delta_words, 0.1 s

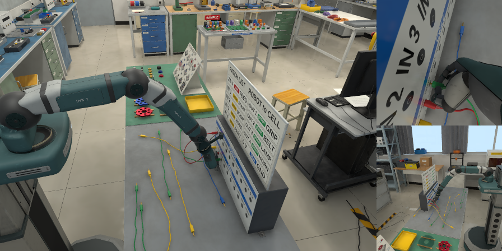R 150 825 864, 41 61 68, 4 73 -68, 1, tips 17 35 106, 20 57 108, 6 45 63. Base. Camera 889, 1 58 81, 100 -1 0

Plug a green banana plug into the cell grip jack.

R right 9 up 2 away 2 tipaway 0 close 1t503516490i502484489m500500500 B500500500
